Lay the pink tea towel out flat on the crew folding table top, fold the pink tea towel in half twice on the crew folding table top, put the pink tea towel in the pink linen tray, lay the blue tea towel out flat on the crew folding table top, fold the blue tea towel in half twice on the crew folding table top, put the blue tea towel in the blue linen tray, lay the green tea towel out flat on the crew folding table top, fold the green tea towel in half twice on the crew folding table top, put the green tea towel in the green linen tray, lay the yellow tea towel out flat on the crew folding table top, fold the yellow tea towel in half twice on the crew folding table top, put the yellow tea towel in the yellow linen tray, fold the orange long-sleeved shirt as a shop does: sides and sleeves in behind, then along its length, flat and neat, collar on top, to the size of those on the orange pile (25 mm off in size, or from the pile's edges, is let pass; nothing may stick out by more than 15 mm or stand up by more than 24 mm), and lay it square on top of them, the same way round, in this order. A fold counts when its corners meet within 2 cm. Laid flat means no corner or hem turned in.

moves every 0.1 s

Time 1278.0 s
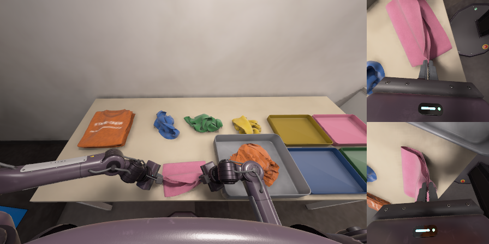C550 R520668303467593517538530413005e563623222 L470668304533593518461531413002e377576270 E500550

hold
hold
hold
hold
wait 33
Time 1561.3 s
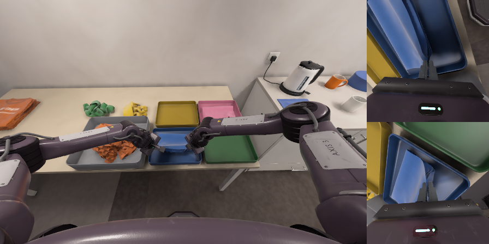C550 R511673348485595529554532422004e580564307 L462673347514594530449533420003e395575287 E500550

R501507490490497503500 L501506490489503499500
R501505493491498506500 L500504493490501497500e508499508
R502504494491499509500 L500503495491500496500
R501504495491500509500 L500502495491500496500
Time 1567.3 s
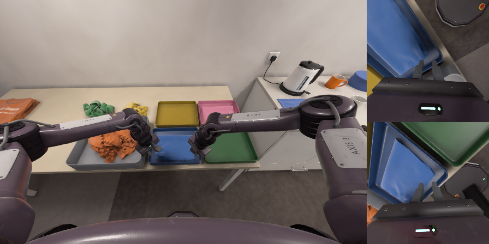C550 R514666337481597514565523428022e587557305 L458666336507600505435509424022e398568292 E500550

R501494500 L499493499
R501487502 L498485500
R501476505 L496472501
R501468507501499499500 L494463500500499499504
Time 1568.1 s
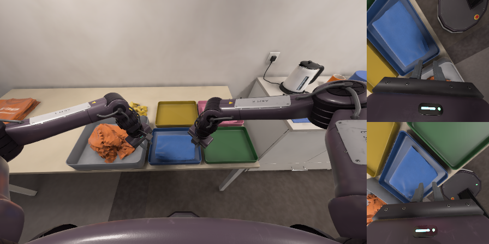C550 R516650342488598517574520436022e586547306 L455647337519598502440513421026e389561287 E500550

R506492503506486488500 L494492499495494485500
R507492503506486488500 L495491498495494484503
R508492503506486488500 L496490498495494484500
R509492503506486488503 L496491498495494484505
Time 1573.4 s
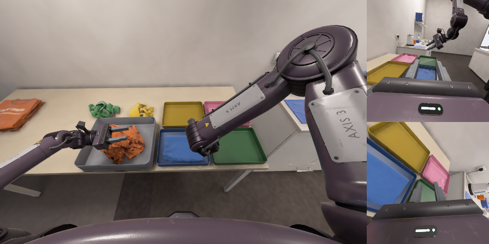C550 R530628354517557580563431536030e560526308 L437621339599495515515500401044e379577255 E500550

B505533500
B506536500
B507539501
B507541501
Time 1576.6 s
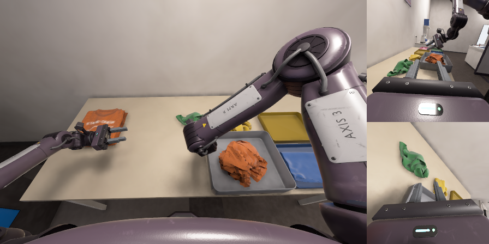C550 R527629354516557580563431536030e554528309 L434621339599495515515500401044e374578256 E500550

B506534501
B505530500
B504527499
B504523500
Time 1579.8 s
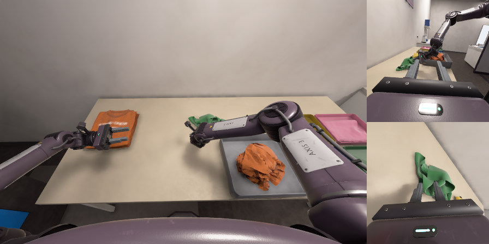C550 R527666383516557581562431537028e568568309 L437622338599495515515500401044e378578255 E500550

R502508503e501507498
hold
R501502499
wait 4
R501501500
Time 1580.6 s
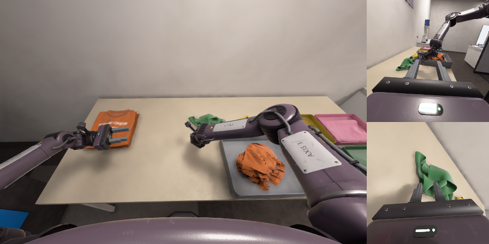C550 R528668384516557581562431537028e569570309 L437622338599495515515500401044e378578255 E500550

hold
R501501499
hold
hold
R502502500
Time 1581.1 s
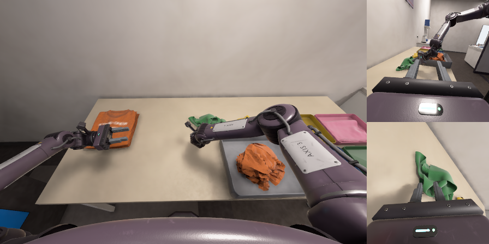C550 R528668384515557581562431537028e569570309 L437622339599495515515500401044e378578255 E500550

R503504503500500500503
R504506506e501506498
R505508509500500501497e502510497
R506511510e498510497
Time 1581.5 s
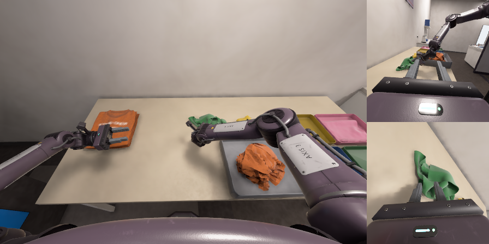C550 R529671387515557580562431537031e569573308 L437622339599495515515500401044e378578255 E500550

R506511510500500500493e494508498
R505509510e494508499
R505507510e496508498
R504504510e499506498
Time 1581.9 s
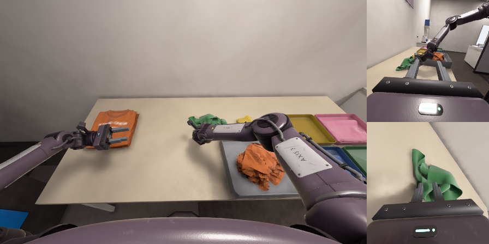C550 R531675392516557580562431537024e567577307 L437622338599495515515500401044e378579255 E500550

R505501509e499504498
R504500508e498502499
R504500509e496501500
R503501508
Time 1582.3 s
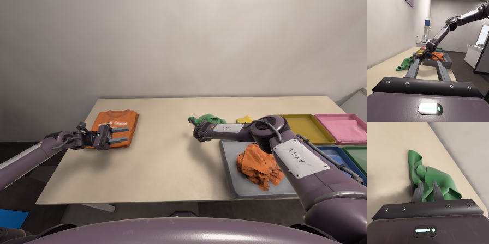C550 R532675397516557580562431537024e566578306 L437622338599495515515500401044e378578255 E500550

R504500508
R504499507
R503500506
R502500505
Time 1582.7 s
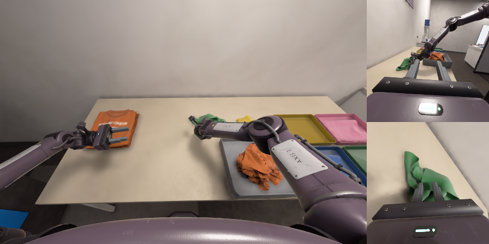C550 R534675400516557580562431537024e564579306 L437622338599495515515500401044e377578255 E500550

R501500502
hold
R502500500
hold
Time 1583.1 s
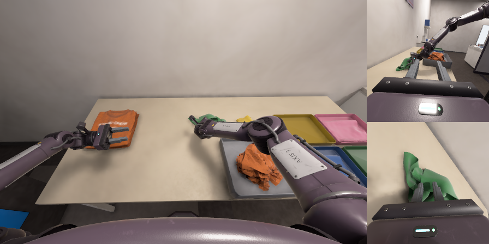C550 R534674401516557580562431537024e564579306 L437622338599495515515500401044e378578255 E500550

hold
R500501497500499498500
R500501496499498495500
R499500494498496491500e497500500
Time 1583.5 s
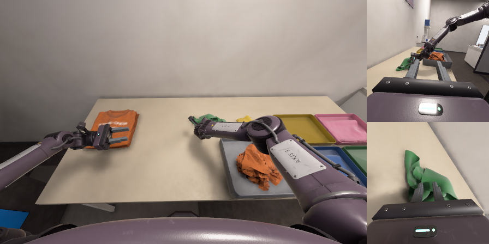C550 R534675400516557580559429538024e563579306 L437622338599495515515500401044e377578255 E500550

R499500492498495487503e497501500
R499502491498494485503e494501501
R497501491498493484503e490499501
R497500491497493484503
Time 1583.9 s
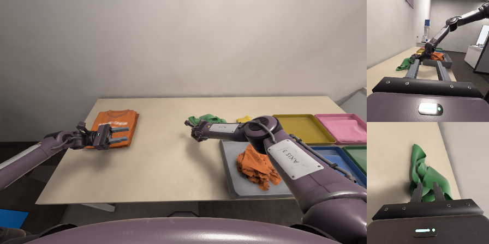C550 R533675397521556580539420545027e561579306 L437622338599495515515500401044e377578255 E500550

R498500490497494484495
R498501491498495485500
R499503494498495487500e492504499
R501505498498497492505e494507498
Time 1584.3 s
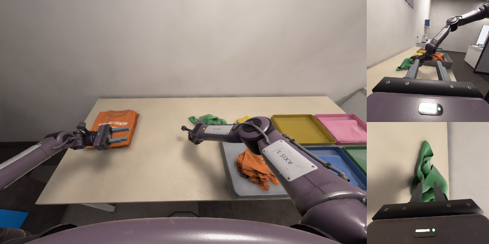C550 R532676394527553580514416552027e557580306 L437622339599495515515500401044e378578255 E500550

R503506503499499496500e495507497
R503507505500499499500e495508496
R502507504e496507496
R502505503e496505497
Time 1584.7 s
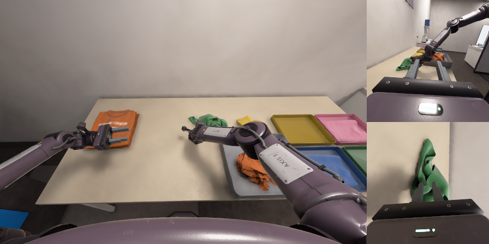C550 R532679396527553580512415552022e555583304 L437622338599495515515500401044e378578255 E500550

R502504501e497504499
hold
hold
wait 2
R501500500
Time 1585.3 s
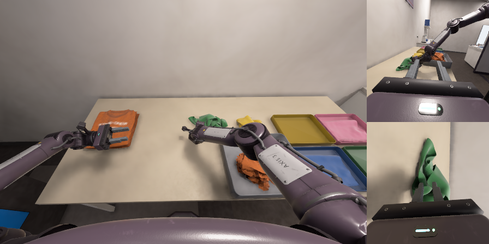C550 R533679396527553580512415552022e555584304 L437622338599495515515500401044e378578255 E500550

R502501501
R502501503
R503501504
R504500504
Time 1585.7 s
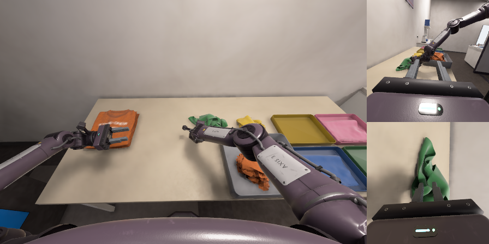C550 R533679398527553580512415552022e554585304 L437622338599495515515500401044e378578255 E500550

R504500504
R504500505
R503500505
R503500505e499504498
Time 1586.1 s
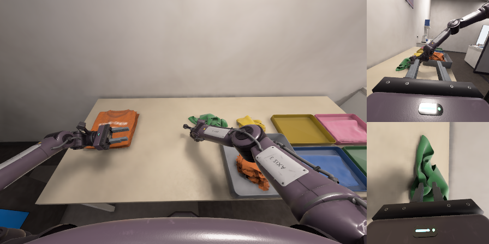C550 R534679401527553580512415552022e553586303 L437622338599495515515500401044e378578255 E500550

R503500504e500505498
R504500503e499503499
R501500501
hold
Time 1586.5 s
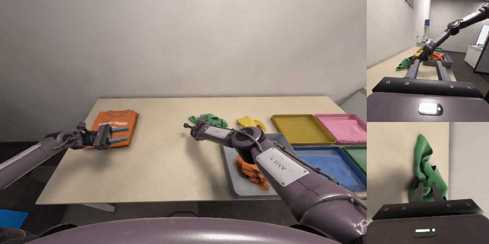C550 R535679402527553580512415552022e553587302 L437622338599495515515500401044e378578255 E500550

hold
hold
R501499498
R500498497
R500496495
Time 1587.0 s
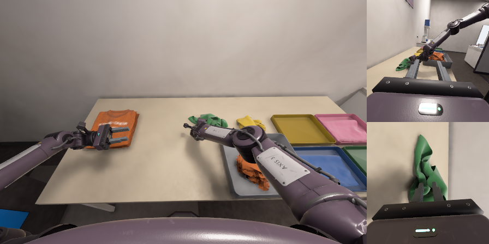C550 R535678402527553580512415552022e554586303 L437622338599495515515500401044e378578255 E500550

R499494492
R500492491
R499493490
R499494493
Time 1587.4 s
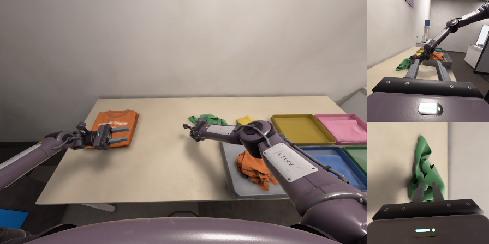C550 R534675399527553580512415552022e559582305 L437622338599495515515500401044e378578255 E500550

R499497496
hold
hold
R502500499
R504499498
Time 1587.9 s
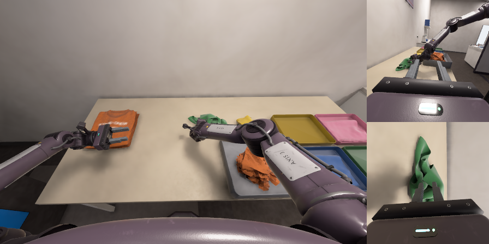C550 R534674397527553580512415552022e560581305 L437622338599495515515500401044e378578255 E500550

R507497497
R509496496
R511496495
R511496495
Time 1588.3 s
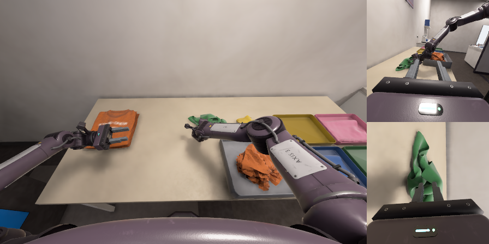C550 R537672396527553580512415552022e564579306 L437622338599495515515500401044e378578255 E500550

R508497496
R504499497
hold
hold
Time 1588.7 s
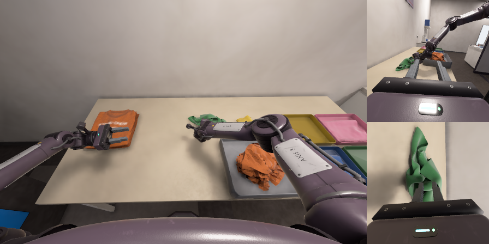C550 R539671395527553580512415552022e566577307 L437622338599495515515500401044e378578255 E500550

hold
R502501500500498498500
R502502501500496496500
R502502502500493494500
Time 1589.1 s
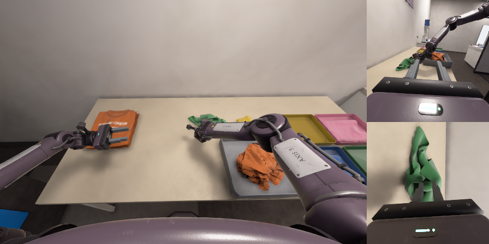C550 R539672396526552581506415552022e566577307 L437622338599495515515500401044e377578255 E500550

R502503502500490491500e499497501
R502504503499488489500e501499500
R503505503499487488500e502500500
R503504503500486488500e502499500
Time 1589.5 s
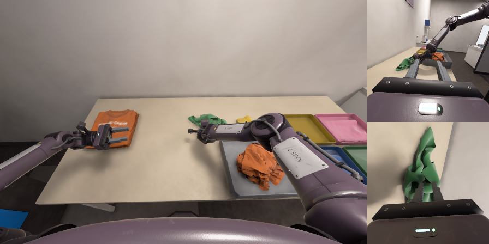C550 R540673397519549585482417552022e566577307 L437622338599495515515500401044e377578255 E500550

R503504503500486488504e502499500
R503504503499487488500e499498501
R502505503499487488500e499499501
R501504504499486489500
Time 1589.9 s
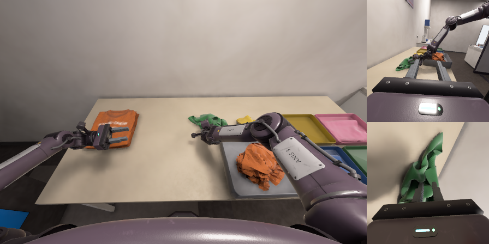C550 R541675399512547587460422548022e566576307 L437621338599495515515500401044e377578255 E500550

R502505503499487489505e498500500
R502504505500489491500e499503498
R501505504500492493497e500506498
R500503505500495496500e498505498
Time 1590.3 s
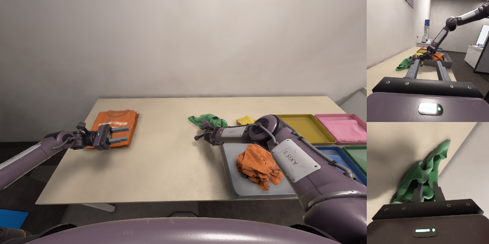C550 R541677401503547588441430540027e565578306 L437622338599495515515500401044e377578255 E500550

R499501506e495505499
R498501506e494504499
R497501505
R497498506
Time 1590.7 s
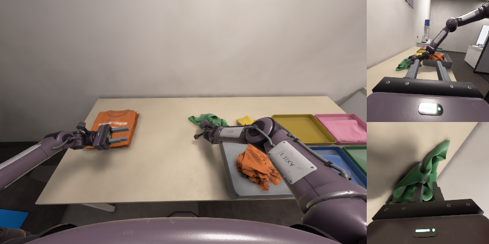C550 R540677405503547588440430539024e563580306 L437622338599495515515500401044e378578255 E500550

R497498506500500500500
R498499506
R498499505
R499499503
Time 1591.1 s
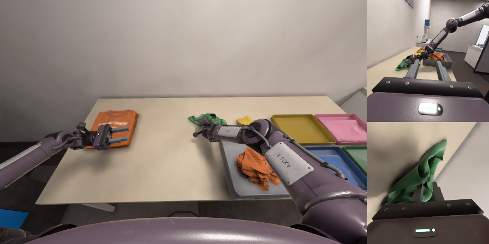C550 R538676407503547588440430539024e561582305 L437622338599495515515500401044e377578255 E500550

R500499502
hold
hold
hold
R501499497
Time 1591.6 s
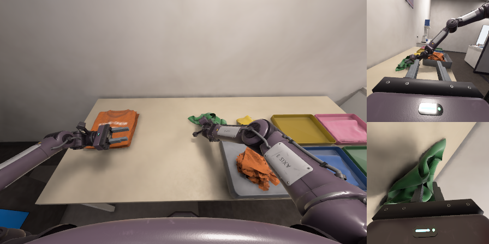C550 R538676408503547588440430539024e560582305 L437622338599495515515500401044e377578255 E500550

R500497496
R500494493
R500491490
R500489489
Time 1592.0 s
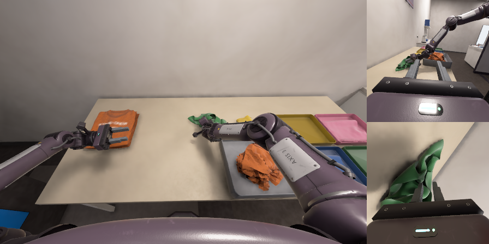C550 R538673405503547588440430539024e564577307 L437622338599495515515500401044e377578255 E500550

R501489489500501501500
R502491490500502504500
R503493492500504507500
R504495495499507511500
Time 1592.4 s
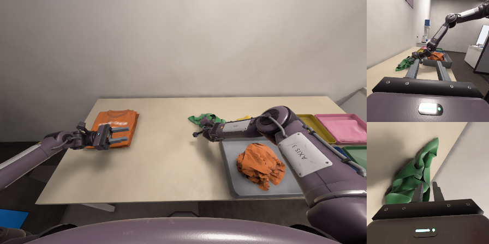C550 R538669401503548588447426542024e569571308 L437622338599495515515500401044e377578255 E500550

R505496497499508513500
R507497497499509515500
R506498497499509516504
R506498497499509515500
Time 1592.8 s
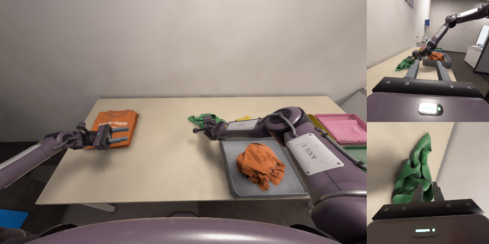C550 R541667400504550586472418549024e574571307 L437622338599495515515500401044e377578255 E500550

R506498497499509515500
R506498498499509515500
R505498498499509516500
R505498497499509516500
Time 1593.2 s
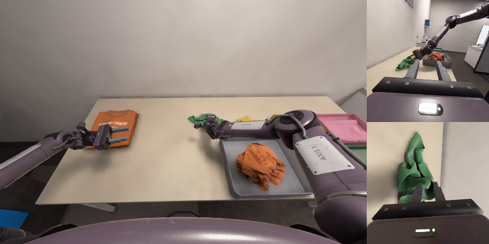C550 R542666399504553585499415553028e580572305 L437622338599495515515500401044e377578255 E500550

R506498497499509515500
R506498497498510515500
R506498497498510515503
R506498497499509515500
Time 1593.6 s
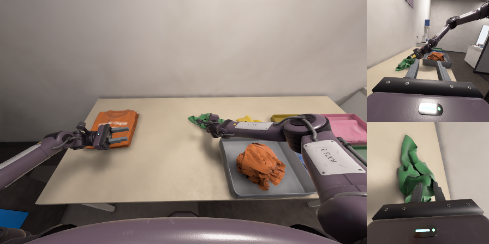C550 R545665399504556583526419553028e585573303 L437622338599495515515500401044e377578255 E500550

R506498497499509516500
R505498498499509516500
R505498498499509515503
R505498497499509515497
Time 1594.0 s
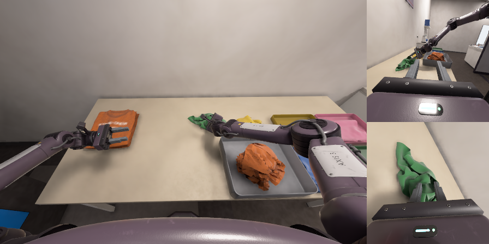C550 R547664398502558581551430549031e590574300 L437622338599495515515500401044e377578255 E500550

R505497497499509515500
R505498497499509515500
R506498498499509515507
R505498498499509516500
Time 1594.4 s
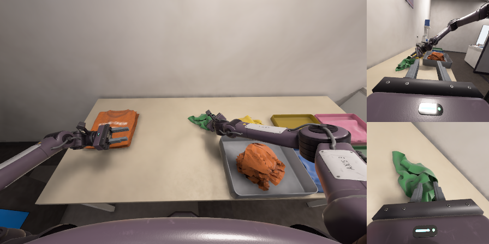C550 R548663397500560580570443543028e594576297 L437622338599495515515500401044e377578255 E500550

R506498497499509516500
R506497497499509515500
R506498498499510515500
R504498498499509515504
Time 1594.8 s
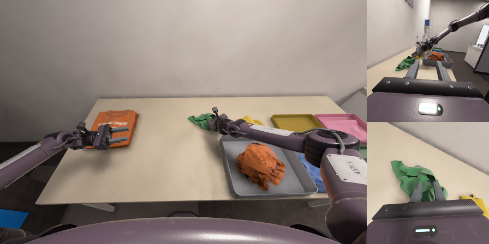C550 R550661397497561579588465531032e598578294 L437622338599495515515500401044e377578255 E500550

R505498498499509515500
R506498498499509515497
R506498497499509515500
R505498497499509515500
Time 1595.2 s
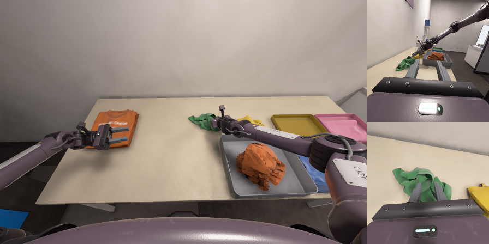C550 R553660396494561579597487518032e601580290 L437622338599495515515500401044e377578255 E500550

R504498498499508514508
R503499498499506510500
R502499499500504506500
R501500499
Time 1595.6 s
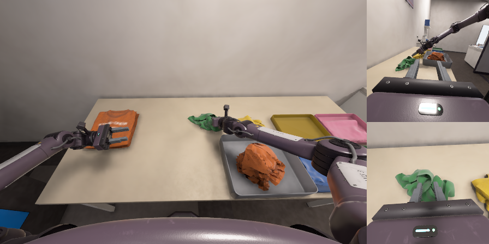C550 R553660396492561579599500510030e603581288 L437622338599495515515500401044e377578255 E500550

R501500499
R501500499500500500500
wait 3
R501501500500501500500
R502502502499504500503
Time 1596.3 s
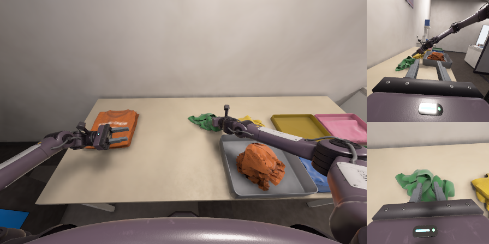C550 R554659396492561579600500510030e603581288 L437622338599495515515500401044e377578255 E500550

R503505505498507500500
R503507508498509500504
R504508509498509500500
R502508508499506500500
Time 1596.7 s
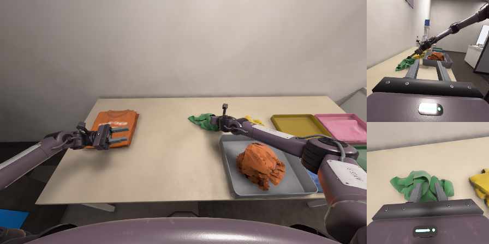C550 R555662399501563577600500499034e598583291 L437622338599495515515500401044e377578255 E500550

R501507507500503500500
R501507507
R502507507
R501507506
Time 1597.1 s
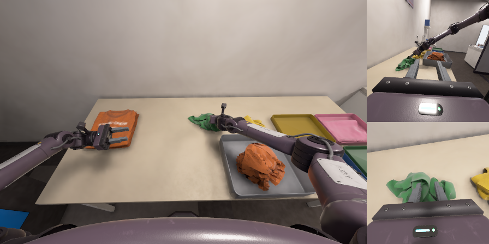C550 R555665403504564577600500495034e593585293 L437622338599495515515500401044e377578255 E500550

R502507506
R501506506
R501504504
R500503502
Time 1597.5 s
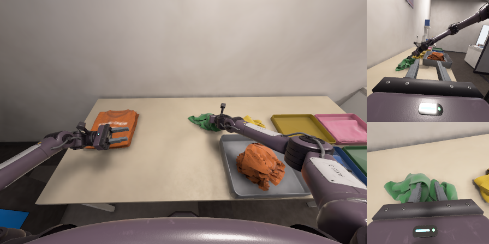C550 R555667406504564577600500495034e590586294 L437622338599495515515500401044e377578255 E500550

hold
hold
hold
R501500499500500500491
hold
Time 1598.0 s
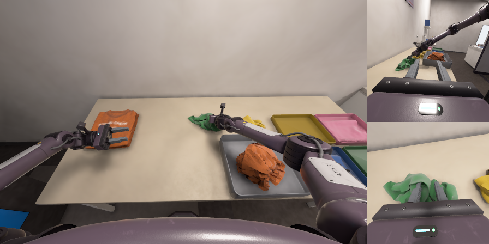C550 R555668406504564577600500495034e589586295 L437622338599495515515500401044e377578255 E500550

R501500499
hold
R501501499500500500492
hold
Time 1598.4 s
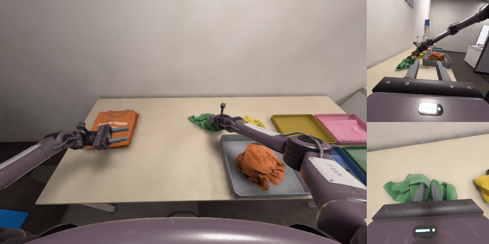C550 R555668406504564577600500495017e589586295 L437622338599495515515500401044e377578255 E500550

R501501499500500500492
hold
R501501500500500500495
hold
